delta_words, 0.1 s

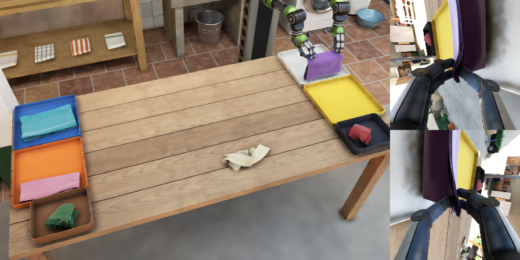R 645 1250 1679, 52 56 -65, 35 -83 -44, 2, tips 0 -8 146, 12 11 148, -12 11 148. L 817 1250 1739, -3 56 -83, 1 83 56, 0, tips 0 9 146, 12 -8 147, -12 -8 147. Base. Camera 1393, 0 74 67, 100 0 0

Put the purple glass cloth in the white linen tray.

R left 6 down 22 away 20 tipaway 3 tipleft 2 close 2t500509496i500490496m500490496 L left 6 down 22 away 20 tipaway 4t500491497i500509497m500507497 B500500500
